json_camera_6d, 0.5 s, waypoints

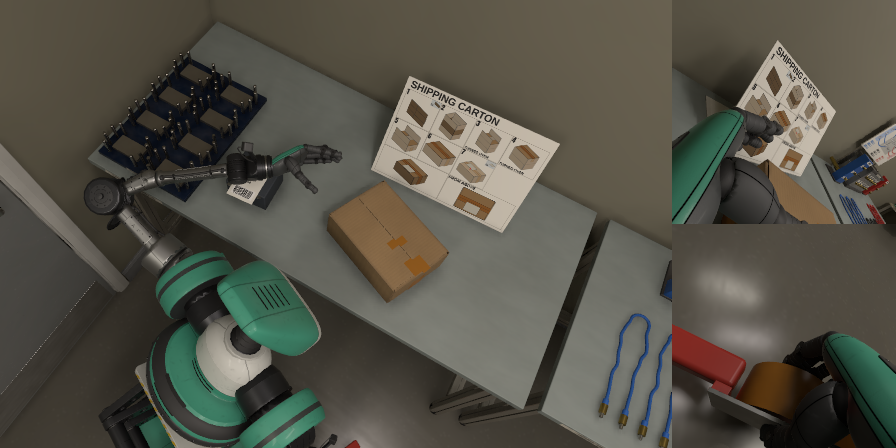R -55 882 1810, -14 33 93, 56 81 -20, 51, tips 14 15 124, 21 78 126, 4 82 126, -12 79 121, -27 77 109. L -26 -130 1275, 87 48 -14, -49 78 -39, 96, tips 15 12 123, 21 -106 124, 4 -106 125, -12 -107 121, -28 -105 102. Base. Camera 2122, 8 -42 -91
{"right": {"position": [-0.055, 0.882, 1.810], "rotation": [0.820, -0.490, 0.298, 0.556, 0.806, -0.204], "gripper": 0.051, "thumb": [0.014, 0.015, 0.124], "index": [0.021, 0.078, 0.126], "middle": [0.004, 0.082, 0.126], "ring": [-0.012, 0.079, 0.121], "little": [-0.027, 0.077, 0.109]}, "left": {"position": [-0.026, -0.130, 1.275], "rotation": [0.082, -0.403, -0.911, -0.494, 0.777, -0.389], "gripper": 0.096, "thumb": [0.015, 0.012, 0.123], "index": [0.021, -0.106, 0.124], "middle": [0.004, -0.106, 0.125], "ring": [-0.012, -0.107, 0.121], "little": [-0.028, -0.105, 0.102]}, "base": [0.000, 0.000, 0.000]}

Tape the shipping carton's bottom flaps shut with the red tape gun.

{"right": {"position": [-0.048, 0.875, 1.778], "rotation": [0.819, -0.490, 0.298, 0.556, 0.806, -0.204], "gripper": 0.036, "thumb": [0.016, 0.046, 0.116], "index": [0.020, 0.059, 0.121], "middle": [0.004, 0.071, 0.123], "ring": [-0.012, 0.076, 0.121], "little": [-0.027, 0.076, 0.109]}, "left": {"position": [-0.026, -0.131, 1.275], "rotation": [0.082, -0.403, -0.911, -0.494, 0.778, -0.389], "gripper": 0.096, "thumb": [0.016, 0.011, 0.123], "index": [0.021, -0.106, 0.124], "middle": [0.004, -0.106, 0.125], "ring": [-0.013, -0.106, 0.121], "little": [-0.029, -0.105, 0.102]}, "base": [0.000, 0.000, 0.000]}
